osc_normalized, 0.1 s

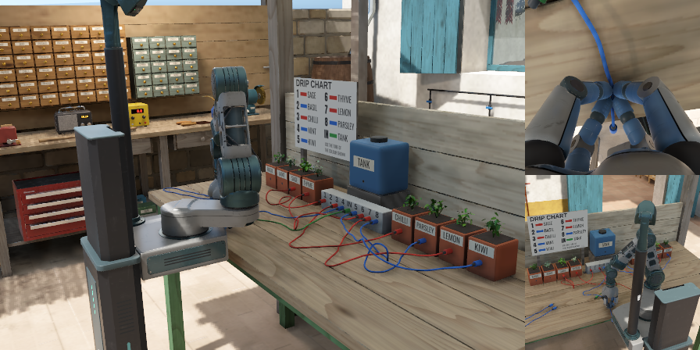R 261 161 870, 0 0 -100, -82 -57 0, 7, tips 0 -13 158, 14 0 159, 0 13 159, -13 0 159. Base. Camera -435 -1427 1466, 46 86 -24, 88 -48 -3

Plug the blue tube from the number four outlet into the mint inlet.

[0.014, 0.020, 0.091, 0.002, 0.000, -0.028, 1.00, 0.000, 0.000, 0.000, 0.000, 0.000, 0.000, 0.000, 0.000, 0.000, 0.000, 0.000, 0.000, 0.000, 0.000, 0.000]
